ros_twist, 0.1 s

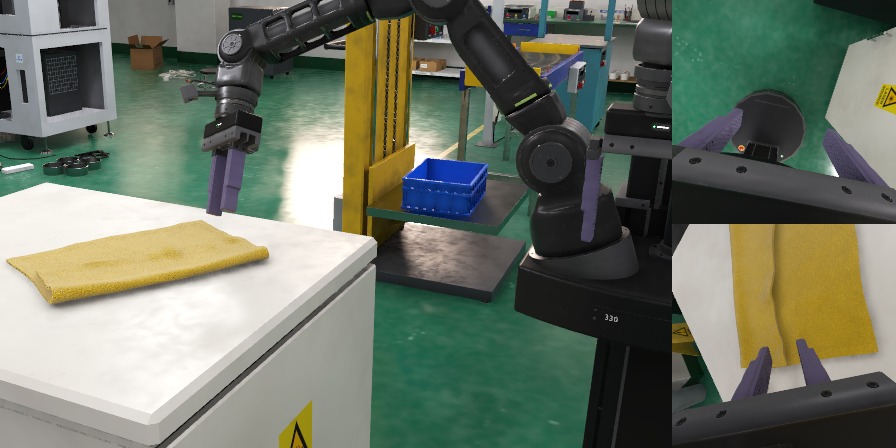R 286 -672 980, 51 14 -85, -39 -84 -37, 36. L 388 -46 1062, 0 0 -100, 0 -100 0, 110. Camera 1269 -26 1347, -86 -39 -32, -42 91 2

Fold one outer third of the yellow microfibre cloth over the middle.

right_twist: {linear: {x: 0.146, y: -0.178, z: 0.044}, angular: {x: -0.46, y: -0.04, z: -0.14}}
right_gripper: {position: 0.036}
left_twist: {linear: {x: 0.004, y: -0.004, z: -0.001}, angular: {x: 0.00, y: 0.00, z: 0.00}}
left_gripper: {position: 0.110}
